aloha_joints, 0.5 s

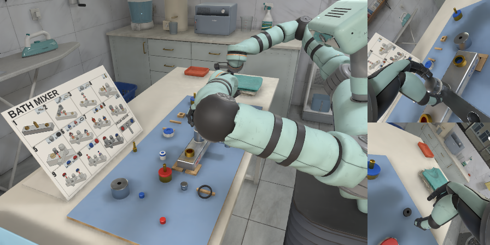R joints 132 83 -116 110 -138 111 -95, 541 -371 111, 0 0 -100, 31 -95 0, 33, tips 12 8 104, 12 70 106, 5 37 62. L joints 121 49 -89 108 93 -75 95, 546 -2 109, -1 -1 -100, -94 34 1, 46, tips 13 -10 105, 20 -68 106, 6 -68 106. Torso joints 132. Base. Camera 264 759 587, 36 -79 -50, -92 -40 -3
[2.116, 0.859, -1.553, 1.891, 1.625, -1.311, 1.665, 0.57, 0.013, -0.010, 0.105, 0.020, -0.068, 0.106, 0.006, -0.068, 0.106, 2.303, 1.441, -2.021, 1.916, -2.402, 1.941, -1.666, 0.40, 0.012, 0.008, 0.104, 0.012, 0.070, 0.106, 0.005, 0.037, 0.062, 0.132, 0.000, 0.000, 0.000]

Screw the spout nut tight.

[2.402, 0.548, -1.846, 1.655, 2.082, -1.714, 2.626, 0.56, 0.013, -0.010, 0.105, 0.020, -0.068, 0.106, 0.006, -0.068, 0.106, 2.303, 1.441, -2.020, 1.916, -2.402, 1.941, -1.666, 0.41, 0.012, 0.009, 0.104, 0.012, 0.071, 0.106, 0.005, 0.037, 0.061, 0.132, 0.000, 0.000, 0.000]
